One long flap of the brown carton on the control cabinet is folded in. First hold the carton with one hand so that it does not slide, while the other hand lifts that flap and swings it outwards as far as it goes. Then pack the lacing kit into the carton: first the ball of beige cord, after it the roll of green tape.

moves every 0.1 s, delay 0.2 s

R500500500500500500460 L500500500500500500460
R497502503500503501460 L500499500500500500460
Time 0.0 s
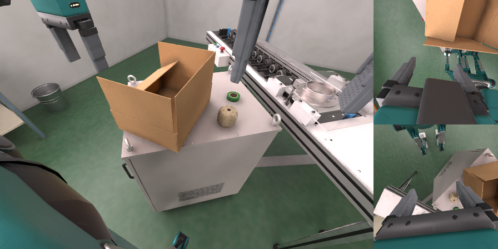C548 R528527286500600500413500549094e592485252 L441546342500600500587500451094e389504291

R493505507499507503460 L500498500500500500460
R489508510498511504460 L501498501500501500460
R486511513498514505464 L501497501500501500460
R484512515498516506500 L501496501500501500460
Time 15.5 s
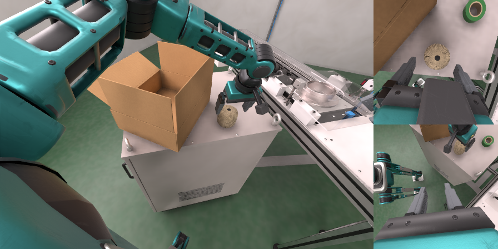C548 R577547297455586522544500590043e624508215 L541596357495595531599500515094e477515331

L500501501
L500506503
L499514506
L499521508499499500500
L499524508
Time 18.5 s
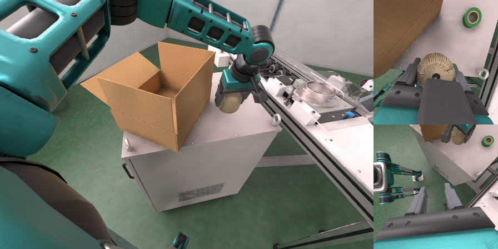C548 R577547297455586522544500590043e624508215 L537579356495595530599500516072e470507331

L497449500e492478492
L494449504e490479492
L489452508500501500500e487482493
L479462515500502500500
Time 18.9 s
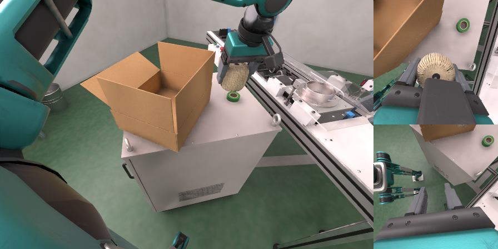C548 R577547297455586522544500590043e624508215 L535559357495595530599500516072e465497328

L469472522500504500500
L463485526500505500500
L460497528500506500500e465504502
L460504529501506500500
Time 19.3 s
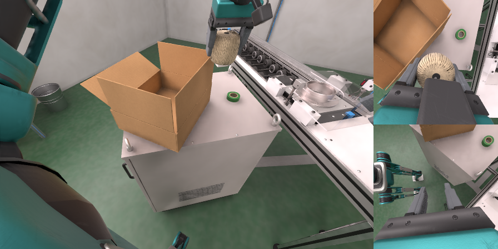C548 R577547297455586522544500590043e624508215 L520546367497595530600500509072e453494327

L460508529501505500500
L461515529500505501500
L464521529500506501500
L469527527500506500500e479516502
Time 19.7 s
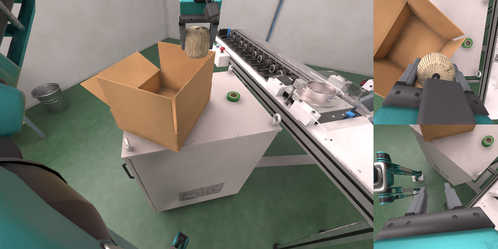C548 R577547297455586522544500590043e624508215 L502551380500595531600500500072e439499328

L473533525500506500500e484516502
L478538523501506500500e488518503
L483542521501505500500
L486544519500505500500
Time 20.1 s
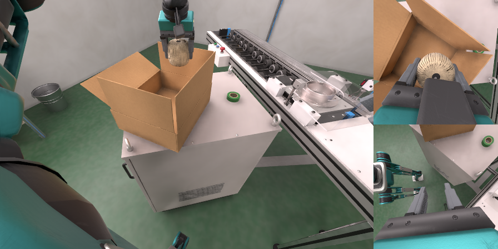C548 R577547297455586522544500590043e624508215 L492564390502595531600500492072e431507330

L489546517500505500500
L491546516501506500500
L491546516501506500500e504521505
L491546515e507521505
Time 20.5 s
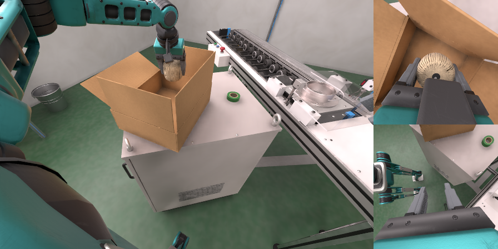C548 R577547297455586522544500590043e624508215 L487585398505595530599500483072e431517332

L493544514500501499500e510521505
L495536510e511517505
L497527507
L498519505
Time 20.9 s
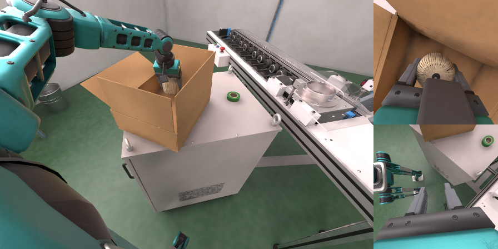C548 R577547297455586522544500590043e624508215 L483604404506595530598500480072e435526334

L499515504
L500508502
hold
hold
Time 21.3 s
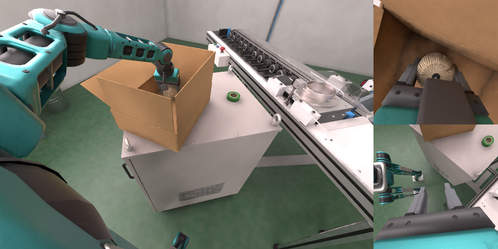C548 R577547297455586522544500590043e624508215 L483611406506595530598500480072e438530335

hold
L500500500500500500520
hold
hold
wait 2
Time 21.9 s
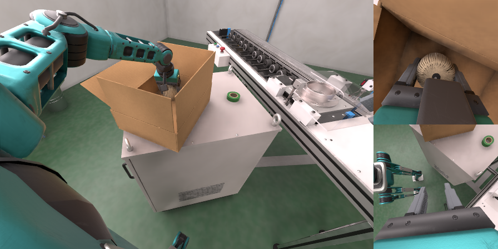C548 R577547297455586522544500590043e624508215 L483611406507595530598500480082e437530335

hold
L500494500
L500483500
L500469500
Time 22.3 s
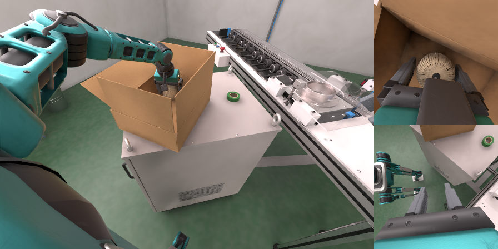C548 R577547297455586522544500590043e624508215 L483610406507595530598500480092e437530335

L499457500
L498449500501501500500e489476495
L495447499502501500500e488475494
L494447499502501500500e487478492
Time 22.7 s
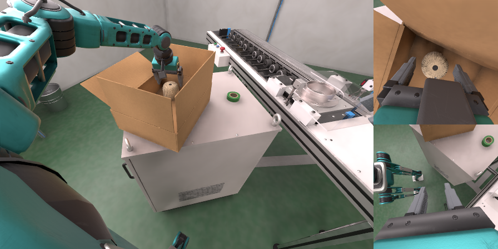C548 R577547297455586522544500590043e624508215 L482589406507595532598500479092e433522333

L493448500503502499500e487480492
L500449500503503498500
L510451500503503499500
L525457502505503499500
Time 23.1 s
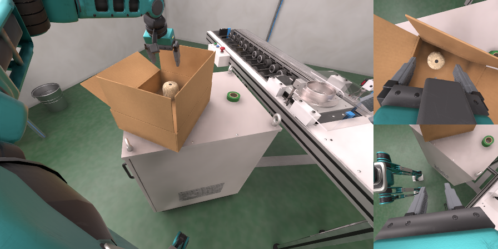C548 R577547297455586522544500590043e624508215 L481566406510593536597499476092e428513330

L540468504507504498500
L548480504507504498500
L552488504506504498500e534492505
L554492504506504498500
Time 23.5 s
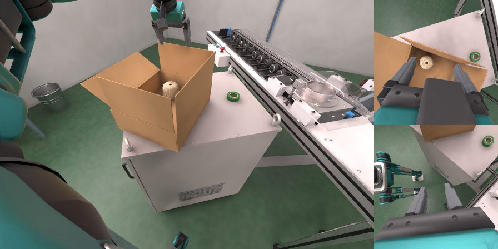C548 R577547297455586522544500590043e624508215 L496554407514589543596499471092e436508331

L554493504506503498500
L555495503506503498500
L555497503506504498500
L554500502506504498500e545504498
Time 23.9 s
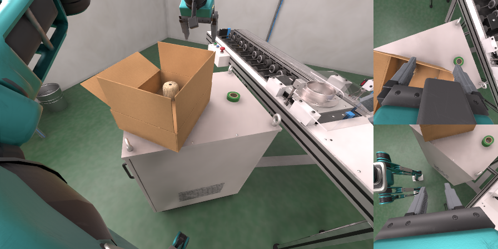C548 R577547297455586522544500590043e624508215 L520551408519585550594499466092e454507333

L553503501505503499500e549507494
L552508500504502499500e550513490
L551513498504502498500
L544513498504502499500
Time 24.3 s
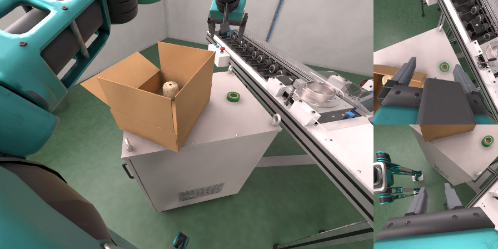C548 R577547297455586522544500590043e624508215 L544552409523581554592500462092e476511331

L534510499504502499500
L521507499
L508503500
hold
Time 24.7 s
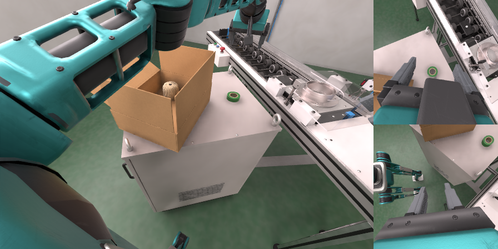C548 R577547297455586522544500590043e624508215 L559557408525578557591500459092e494519324

L500500500
hold
hold
hold
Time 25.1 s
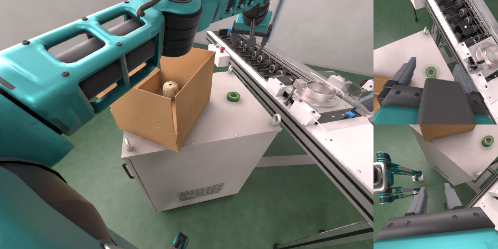C548 R577547297455586522544500590043e624508215 L560557408525578558591500459092e495520323

L500499500
L502499500501501500500
L504498499
L504497499501501499500
L506496498501502499500
L506494499501502499500
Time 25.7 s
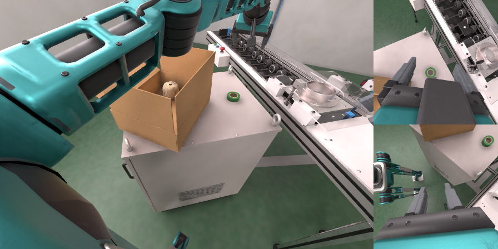C548 R577547297455586522544500590043e624508215 L561556407527577558591500458092e495519323

L508494498502502498500
L509493497502502498500e499501501
L509491498502502498500e503503498
L510491498503503498500e503501499
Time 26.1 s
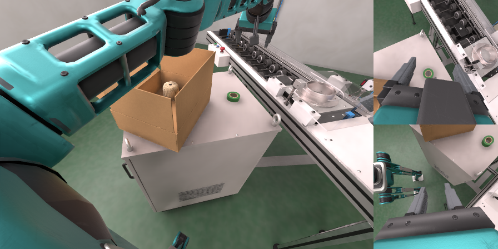C548 R577547297455586522544500590043e624508215 L565553407530575559589499455092e495519323

L511490498503503498500e502500497
L511488498503502497500e503501498
L511488498504502497500e503500500
L511487499504503497500e502502499
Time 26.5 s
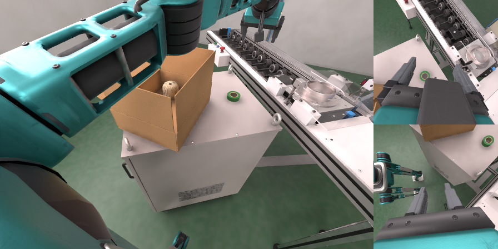C548 R577547298455586522544500590043e624508215 L569548406535571561588498452092e497519322

L510485499504502497500e503501499
L509486500504501497500e503500497
L509485500504502496500e503500499
L508485501504502496500e502501499
